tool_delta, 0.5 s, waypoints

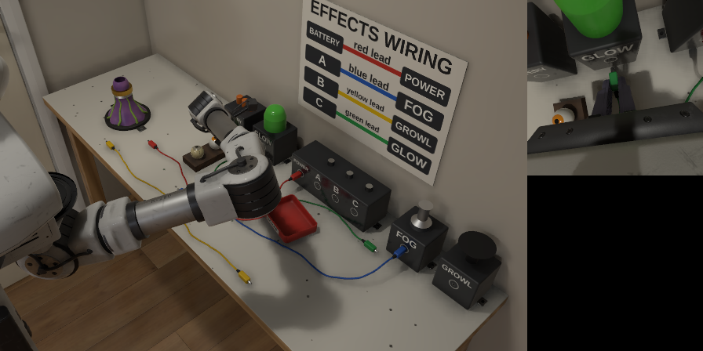R -41 867 1070, 42 83 36, 65 0 -76, 12. Base. Camera 923, 0 67 75, 100 1 0

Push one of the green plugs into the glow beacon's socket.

R498500503500512500488 B500500500
